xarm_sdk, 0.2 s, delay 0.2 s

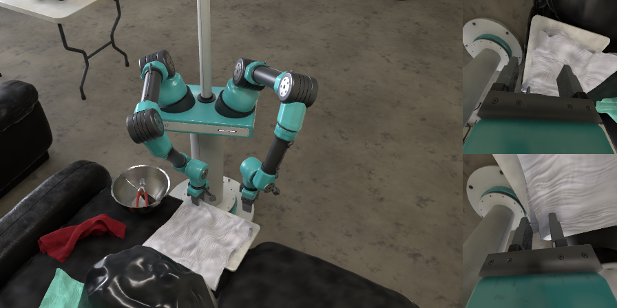R 365 19 535, 2 -1 -100, 86 -50 2, 32. L 472 263 679, 1 0 -100, 96 -29 1, 70. Camera 1647 305 2057, -72 -8 -69, -12 99 1
right.set_servo_cartesian([365.1, 18.8, 535.5, 178.7, 0.2, 59.7])
right.set_gripper_position(287)
left.set_servo_cartesian([472.2, 263.1, 678.7, 179.2, 0.0, 73.2])
left.set_gripper_position(631)

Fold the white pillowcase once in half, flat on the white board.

right.set_servo_cartesian([369.3, 16.7, 530.9, 178.7, 0.2, 59.7])
left.set_servo_cartesian([472.2, 263.1, 678.7, 179.3, 0.1, 73.2])
